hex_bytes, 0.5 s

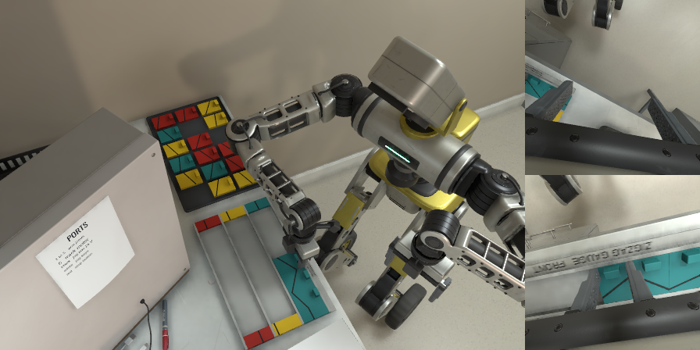R 103 1147 599, -1 100 -1, 42 -1 -91, 38. L 339 979 460, 0 100 0, 69 0 -72, 110. Base. Camera 1176, 1 80 61, 100 -1 0

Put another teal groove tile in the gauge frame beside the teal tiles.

7F37F3749800800800A82800800800800800800000800800800
